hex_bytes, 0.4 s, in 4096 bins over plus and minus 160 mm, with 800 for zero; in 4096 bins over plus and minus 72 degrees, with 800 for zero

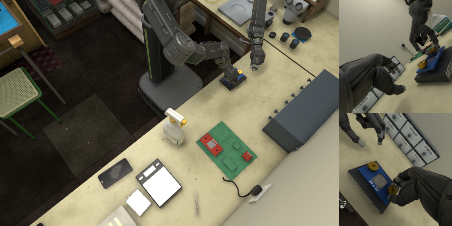R 310 1038 684, 0 100 1, 81 1 -59, 17, tips 12 23 104, 20 54 105, 5 51 105, -8 34 48, -18 34 43. L 439 1025 750, -5 71 -70, 5 71 71, 38, tips 13 -14 105, 20 -65 105, 5 -64 105, -8 -34 55, -18 -33 50. Base. Camera 1903, 0 90 43, 100 0 0

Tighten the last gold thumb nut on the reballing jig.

8047F58098017FEA6DF9F81280C80A8008008008008008008008008007FD80C7F47FC8037FF80080080086E800800800800800800800800800800800800800800800800800800
